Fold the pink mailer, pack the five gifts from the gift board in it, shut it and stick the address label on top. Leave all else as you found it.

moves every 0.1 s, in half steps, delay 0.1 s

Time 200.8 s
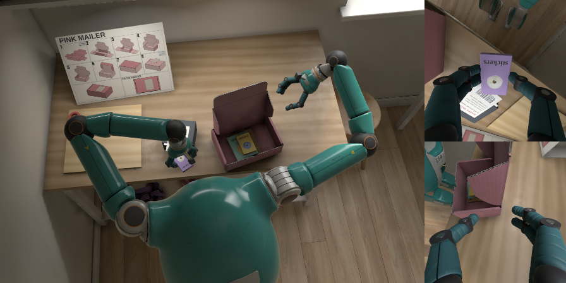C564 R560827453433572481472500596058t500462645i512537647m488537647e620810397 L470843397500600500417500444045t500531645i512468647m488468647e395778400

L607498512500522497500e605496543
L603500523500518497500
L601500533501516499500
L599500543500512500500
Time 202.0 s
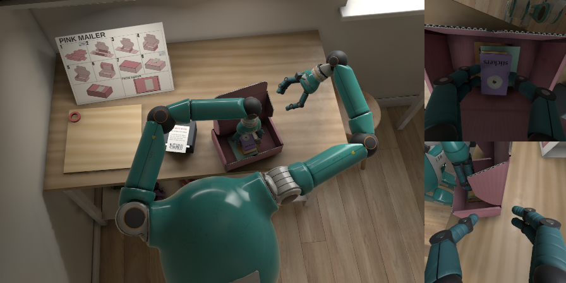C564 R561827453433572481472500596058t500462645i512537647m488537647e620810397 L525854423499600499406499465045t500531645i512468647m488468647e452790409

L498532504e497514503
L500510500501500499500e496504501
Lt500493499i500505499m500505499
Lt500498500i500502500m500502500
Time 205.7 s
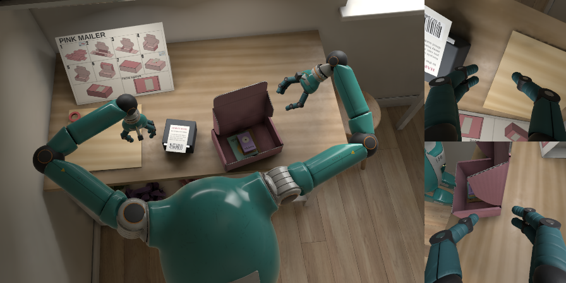C564 R561827453433572481472500596058t500462645i512537647m488537647e620810397 L417845426501600500406501465059t500538646i512463647m488463647e364787373

L404506542
L405506541
L405504541
L405504541
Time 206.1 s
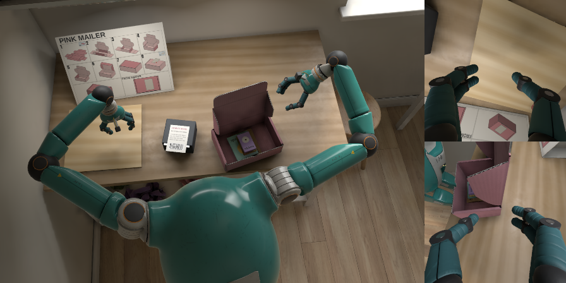C564 R561827453433572481472500596058t500462645i512537647m488537647e620811397 L396846435502600500406501465059t500538646i512463647m488463647e361789369

L404504542
L405504541
L407506543
L405506544e513506526
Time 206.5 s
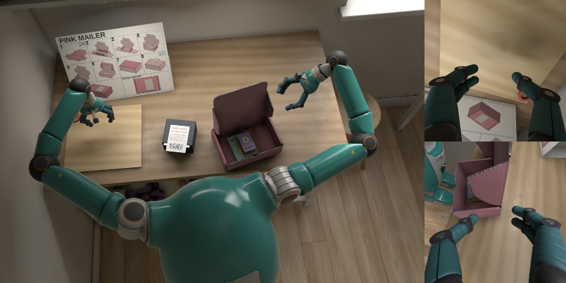C564 R561827453433572481472500596058t500462645i512537647m488537647e620811397 L375847444502600500406501465059t500538646i512463647m488463647e362791371

L405504544e519504531
L407502543
L420502536
L434502532
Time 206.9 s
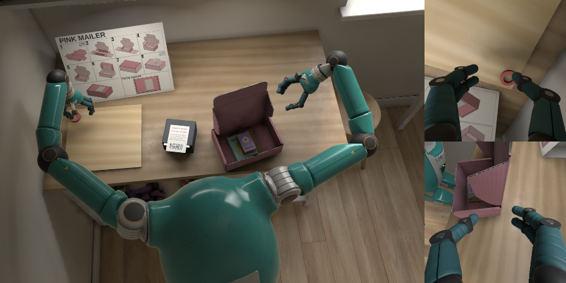C564 R560827453433572481472500596058t500462645i512537647m488537647e620811397 L353848454502600500406502465059t500538646i512463647m488463647e367793380

L440502529
L462500520501500501500
hold
hold
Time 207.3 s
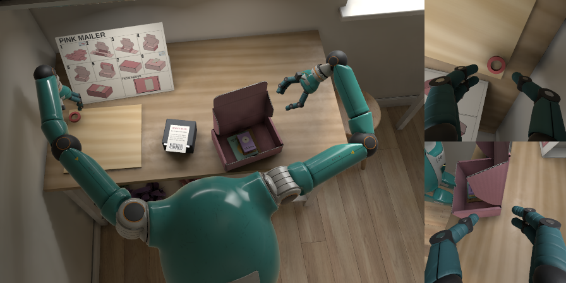C564 R561827453433572481472500596058t500462645i512537647m488537647e620811397 L346848457502600500406502465059t500538646i512463647m488463647e374795388

L499500499
hold
L499504501
L498534504
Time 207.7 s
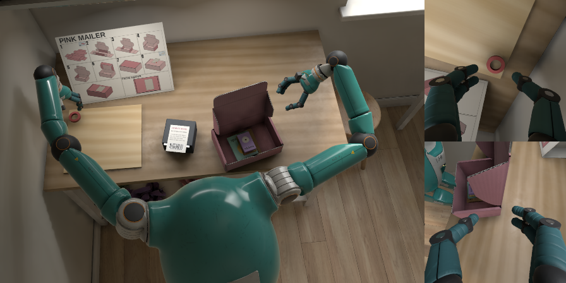C564 R561827453433572481472500596058t500462645i512537647m488537647e620811397 L346848457501600500406501465059t500538646i512463647m488463647e374795388

L497572505t500497500i500503500m500503500
L496574504i500502500m500502500
L497554503t500498500
L499532501t500497500i500502500m500502500
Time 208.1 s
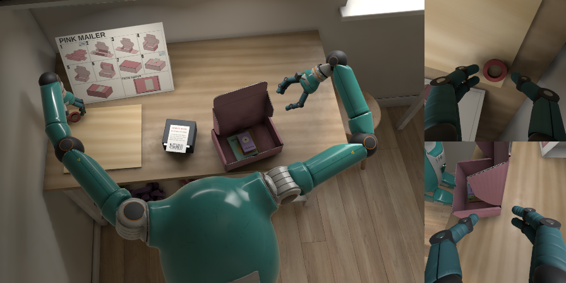C564 R560827453433572481472500596058t500462645i512537647m488537647e620811397 L345863458501600500406501465055t500536646i512464647m488464647e374802389

L500516500t500499500
L500506500
L500504500
hold
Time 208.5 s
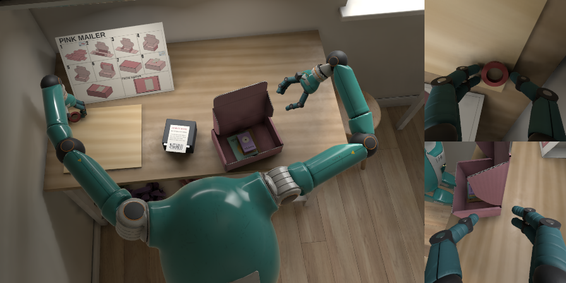C564 R561827453433572481472500596058t500462645i512537647m488537647e620811397 L346864458502600501406502465052t500535646i512466647m488466647e374803389

Lt500497500i500503500m500503500
Lt500495500i500505500m500505500
Lt500495500
Lt500494500i500505500m500505500
Lt500494500i500505500m500505500
Lt500494500i500505500m500505500
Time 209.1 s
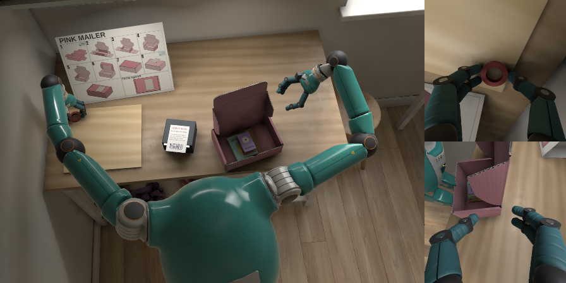C564 R561827453433572481472500596058t500462645i512537647m488537647e620811397 L346864458502600501406502465043t500529646i512469647m488469647e374803389

Lt500499500i500501500m500505500
Lt500496498i500502499m500502499
Lt500492498i500505499m500504499
Lt500489497i500507499m500506499
Li500507499
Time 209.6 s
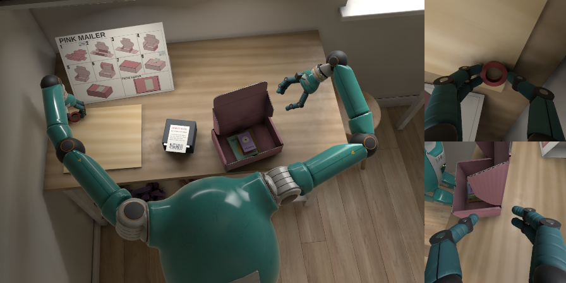C564 R561827453433572481472500596058t500462645i512537647m488537647e620811397 L345864458502600501406502465040t500528646i512470646m488471646e374803389

Lm500507499
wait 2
L500498500
L501488499
L512456495
L526422490e478452472
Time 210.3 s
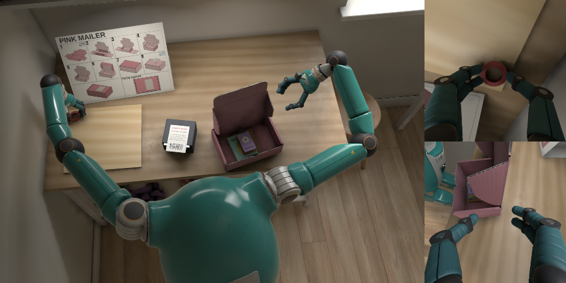C564 R560827453433572481472500596058t500462645i512537647m488537647e620811397 L346860457501600500406501465039t500527646i512470646m488471646e373801387

L549422480e467450457
L567446470e462462443
L579464462e464474444
L589478459e470480454
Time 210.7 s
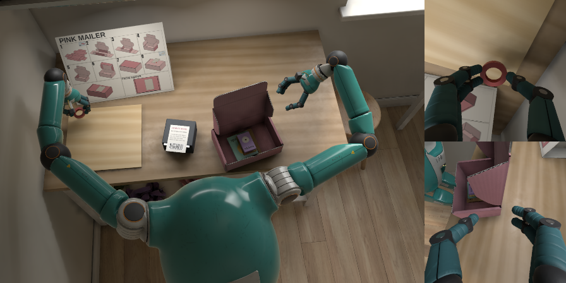C564 R561827453433572481472500596058t500462645i512537647m488537647e620811397 L360847451501600501406501465039t500527646i512470646m488471647e365792377

L596486458e478486460
L602494455e484488466
L602500455e490488477
L602498455
